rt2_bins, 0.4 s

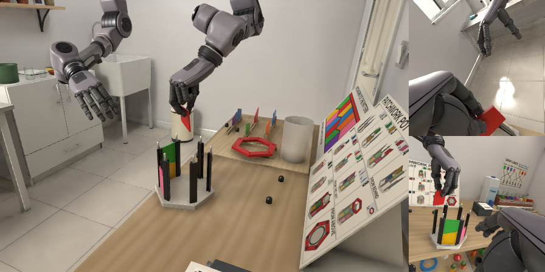R 350 12 183, -16 43 -89, 63 73 24, 96, tips 15 -12 123, 26 105 124, 5 106 125, -16 106 122, -40 102 103. L 328 244 213, 0 0 -100, -70 71 0, 0, tips 15 -40 124, 21 -54 125, 5 -53 125, -12 -42 56, -28 -39 51. Base. Camera 931 544 426, -85 -35 -39, -38 92 2

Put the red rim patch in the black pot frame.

0 128 128 128 128 128 128 0 128 128 128 128 128 128 128 128 128 128 128 128 128 128 128 128 128 128 128 128 128 255 128 128 128 128 128 128 128 128 128 128 128 128 128 128 128 190 117 128
